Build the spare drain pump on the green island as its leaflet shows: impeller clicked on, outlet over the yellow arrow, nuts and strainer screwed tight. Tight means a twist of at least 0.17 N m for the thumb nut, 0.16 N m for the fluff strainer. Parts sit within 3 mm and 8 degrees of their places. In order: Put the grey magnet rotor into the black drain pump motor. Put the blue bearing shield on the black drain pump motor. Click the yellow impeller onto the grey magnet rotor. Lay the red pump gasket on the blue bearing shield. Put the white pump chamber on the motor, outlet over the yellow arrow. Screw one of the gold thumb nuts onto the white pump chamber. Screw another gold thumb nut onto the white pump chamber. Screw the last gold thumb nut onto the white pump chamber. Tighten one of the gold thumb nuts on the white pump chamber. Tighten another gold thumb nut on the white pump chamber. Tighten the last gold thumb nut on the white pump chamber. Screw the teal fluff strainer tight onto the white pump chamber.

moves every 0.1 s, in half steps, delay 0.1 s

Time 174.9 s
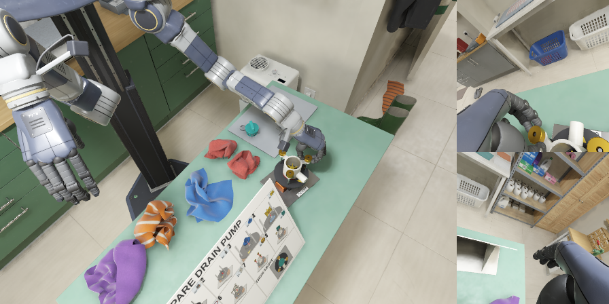C555 R426610321500600500543500410096t515488623i521606624m504606625r487607622l472604602e409626378 L552706383500600501403500522020t515472625i524437626m506437626r490460566l479461560e482671453

L496498501498538501500t502473490i498511496m500512495l501500497
L498498501498536501500t502472489i498513495m499513494r500500497e509494520
L498496501500536500500i498514495r500500497l501499497
L498496501500538500500r500500497
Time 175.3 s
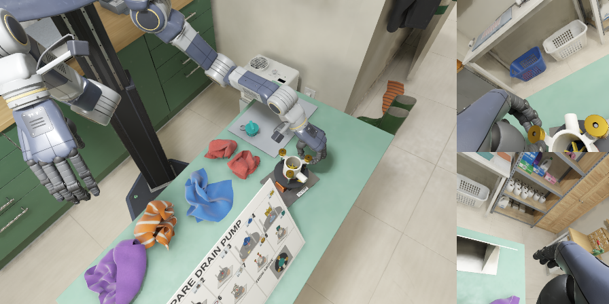C555 R426610321500600500543500410096t515488623i521606624m504606625r487607622l472604602e409626378 L552706383500600500413500549016t517469624i524437625m506438625r490460564l479461557e482671457

L497496499499538498500t499474490r500500497
L497496499499538498500r500500497l500500498
L497496499498538501500
L496496499498538501500t495474489m501509496r500499497l500500498
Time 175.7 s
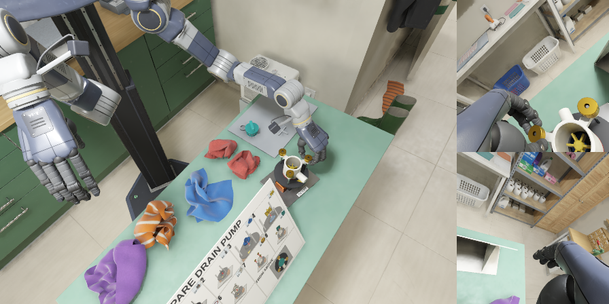C555 R426610321500600500543500410096t515488623i521606624m504606625r487607622l472604602e409626378 L552706383501600501431500572015t520468624i524437625m505440624r490460560l479460554e484670460

L496496499500538500500
L496496499500540500500t492474489l500499498
L496496499500540500500t490475489r499499499
L496496499500538500500
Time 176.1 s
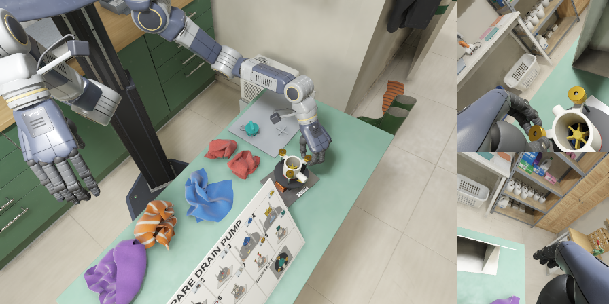C555 R426610321500600500543500410096t515488623i521606624m504606625r487607622l472604602e409626378 L552706383500600500454500589014t523468624i524437625m505441624r490459557l479460552e487666461

L496496499500536500500t488475489r499499499l500499499
L496496499500524500500e518482496
Lt487475490m500508497r500498499
hold
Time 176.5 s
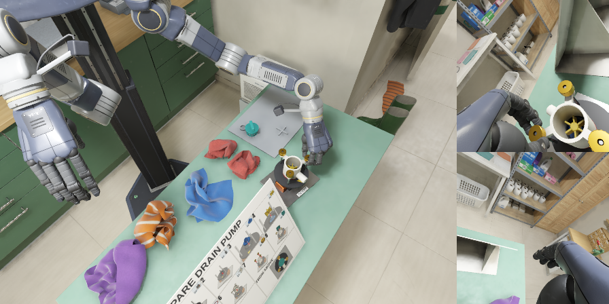C555 R426610321500600500543500410096t515488623i521606624m504606625r487607622l472604602e409626378 L552706383500600500477500597014t523468624i524437625m505441624r490458556l478458551e491663460

Lt486475489
L496498499500502500500
L496498499500514500500t486475489
L496496499500526500500
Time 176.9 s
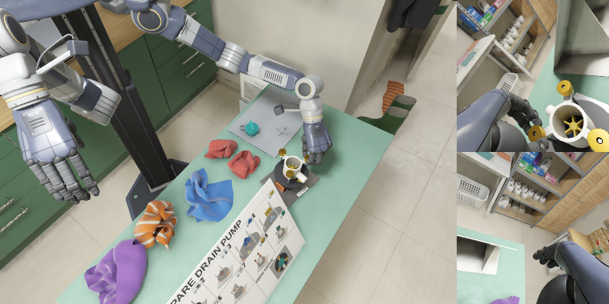C555 R426610321500600500543500410096t515488623i521606624m504606625r487607622l472604602e409626378 L552706383500600500479500598014t521468624i524437625m505440624r490457556l478458551e491663460

L496498499500530500500
L497498499500530500500
L496498499500532500500
L496498499500532500500
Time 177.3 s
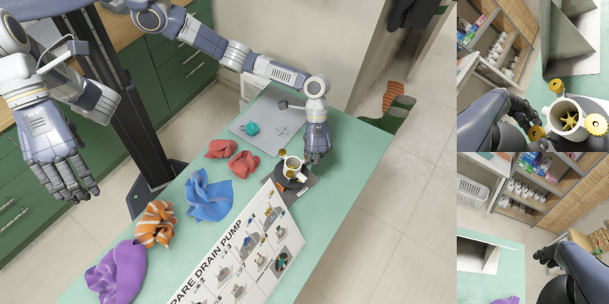C555 R426610321500600500543500410096t515488623i521606624m504606625r487607622l472604602e409626378 L552706383500600500500500600014t520468624i524437625m505440625r490457556l478458551e495659457

L496498499500532500500
L494498500500530500500t495475490i497516495m501509496
L491496503500518500500t514481494m500509496
Lt515488497i497513496
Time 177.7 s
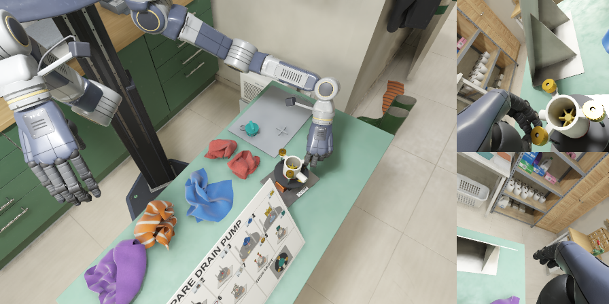C555 R427610320500600500543500410096t515488623i521606624m504606625r487607622l472604602e409626378 L552706381500600499522501598000t501453617i524441624m506444623r490457556l478458551e498654452

Li498511496m500508496
L496498512503500501500t513491497i498512496m500511495
hold
Lt512490497
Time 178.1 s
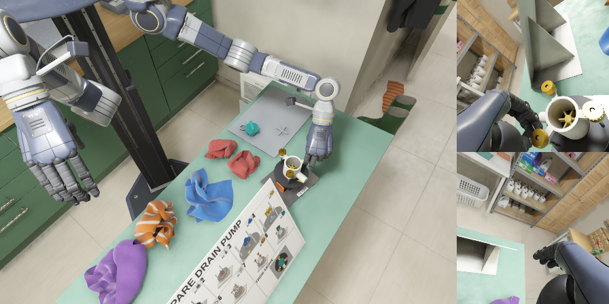C555 R426610321500600500543500410096t515488623i521606624m504606625r487607622l472604602e409626378 L552706381500600499524501597000t505449617i524443625m507443625r490457556l478458551e499654451

L494496513t511491497i497513495m498512494
L494488513503490501500t509499500i498507497m499506496r500501502l500501501
L494478513503482501500t508516505i500495500m500495499r500501504l501502505
L496472512502482499500t506527507i501486501m500487500r500504507l500501506
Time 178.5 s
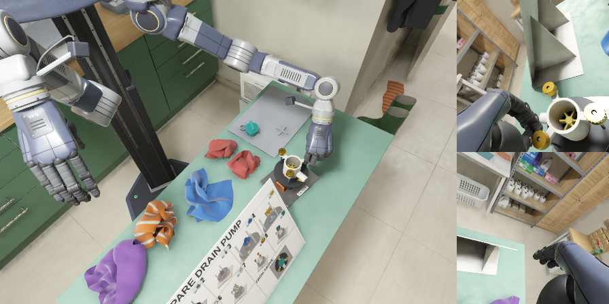C555 R426610321500600500543500410096t515488623i521606624m504606625r487607622l472604602e409626378 L552705381500600499519501598000t506449617i523445624m507442625r490457557l478459551e498654452

L497480510502478499500t505518506i501493501m499496500r500502508l501502507
L499490503500466500500t503517503i501490501m499491501r500501505e489514523
L498498501500452500500r500499503
L496500501502430499500l500500501
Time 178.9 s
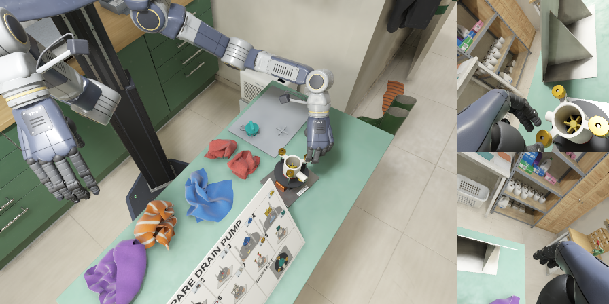C555 R426610321500600500543500410096t515488623i521606624m504606625r487607622l472604602e409626378 L552701383500600500497500600024t513473624i524433625m507433625r490460565l479461559e496657458

L496498499500412500500r500500501
L496496501499406498500m500499500
L496496501499406498500
L496498501500420500500
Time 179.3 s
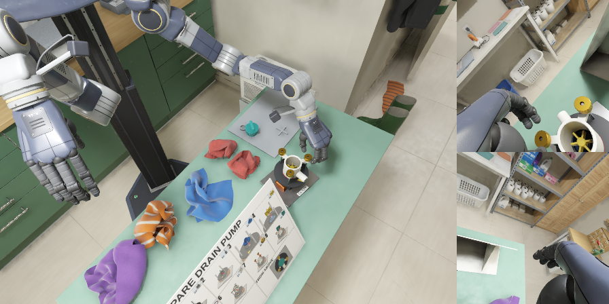C555 R426610321500600500543500410096t515488623i521606624m504606625r487607622l472604602e409626378 L552701383500600500436500577033t514477624i524430626m506429625r490460566l478461560e488666462

L497498499500440500500
L498498501500464500500
hold
L496500501502498499500
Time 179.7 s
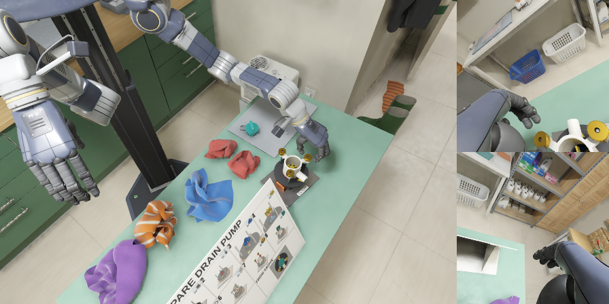C555 R426610321500600500543500410096t515488623i521606624m504606625r487607622l472604602e409626378 L552701383500600500412500547033t514477624i524430626m506429625r490460566l478461560e484670458

hold
Lt501499500i500501500m500501500
L497498503t501497500i499502500m500502500
L497502503t501492499i499505499m500504499r500500498l501499498
